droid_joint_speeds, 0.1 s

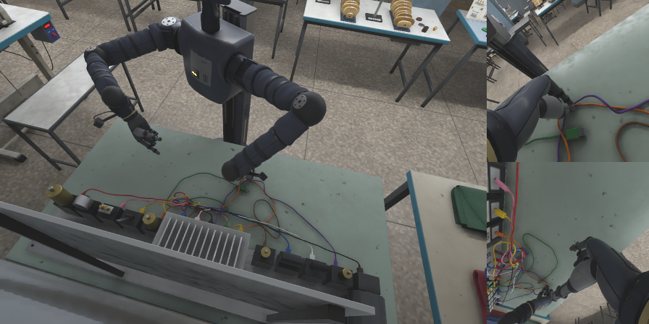R joints 81 25 -82 101 -80 67 -32, 450 93 149, -24 91 -34, 9 -33 -94, 71, tips 15 -12 123, 15 104 124, 6 43 74, -10 41 66, -22 40 59. L joints -41 118 2 117 -60 74 48, 253 408 18, -7 16 -98, 92 39 0, 0, tips 15 -40 126, 16 -54 126, 6 -44 72, -10 -40 64, -21 -39 57. Torso joints 649. Base. Camera 684 677 862, -46 -34 -82, -65 76 5

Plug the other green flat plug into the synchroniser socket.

[0.00, 0.00, 0.00, 0.00, 0.00, 0.00, 0.00, 0.26, 0.000, 0.000, 0.000, 0.000, 0.000, 0.000, 0.000, 0.000, 0.000, 0.000, 0.000, 0.000, 0.000, 0.000, 0.000, 0.16, 0.00, -0.05, 0.03, 0.04, 0.09, 0.00, 1.00, 0.000, 0.000, 0.000, 0.000, 0.000, 0.000, 0.000, 0.000, -0.012, 0.000, 0.000, -0.012, 0.001, -0.010, -0.023, 0.000, 0.000, 0.000, 0.00]
